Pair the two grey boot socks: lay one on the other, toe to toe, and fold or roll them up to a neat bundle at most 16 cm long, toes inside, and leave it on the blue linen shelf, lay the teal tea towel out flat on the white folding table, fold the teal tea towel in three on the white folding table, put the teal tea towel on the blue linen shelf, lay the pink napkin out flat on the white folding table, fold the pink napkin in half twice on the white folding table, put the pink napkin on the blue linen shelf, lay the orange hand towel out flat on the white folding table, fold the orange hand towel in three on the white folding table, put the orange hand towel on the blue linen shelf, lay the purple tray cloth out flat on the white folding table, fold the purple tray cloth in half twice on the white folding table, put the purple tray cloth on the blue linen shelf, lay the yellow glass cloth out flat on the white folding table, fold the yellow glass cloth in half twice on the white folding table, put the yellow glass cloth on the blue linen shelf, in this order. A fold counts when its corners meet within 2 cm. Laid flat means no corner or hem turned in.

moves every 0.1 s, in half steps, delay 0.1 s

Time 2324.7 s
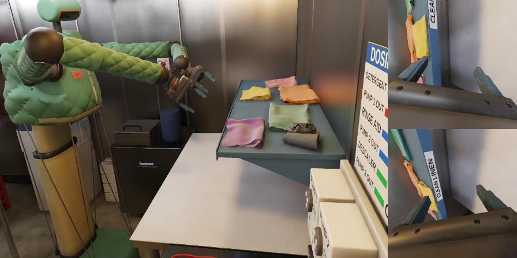C520 R498590593578563502437578498099e378510505 L513591655565560454451580535099e458549805

R419504481500500506500 L445502540502488504500
R421502482500500506504e453502475 L449502535503488503504
R428504483 L454500532503490503500
R436504485500500503500 L460500532502490504500
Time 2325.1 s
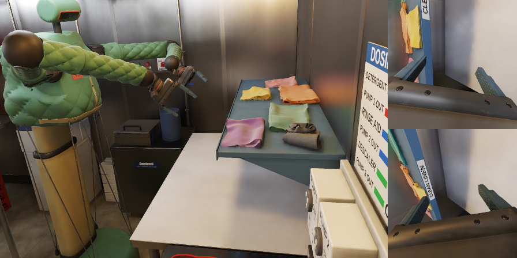C520 R481591589576565502435576498107e365511498 L501591664567562460446578532107e454549811

R444502489499500504500e470502485 L464498530502492504500
R455498491499500504503 L471498522502494501503
R468498494 L479500516502494501500
R478500495e489520491 L485500511
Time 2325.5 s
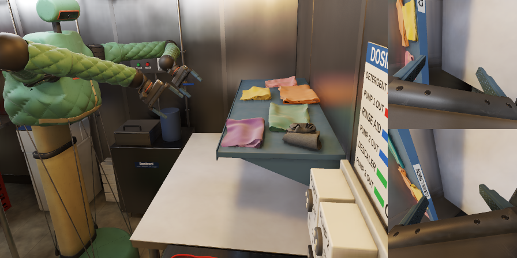C520 R470592587574567501433574498110e356512493 L494592669568564465443577529110e451549814

L492498506
R496500499
hold
hold
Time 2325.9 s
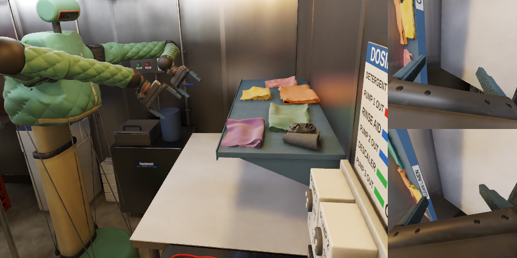C520 R469592586574567501433574498110e353514492 L493592670568565466442576529110e451549815

L497496500
hold
hold
hold
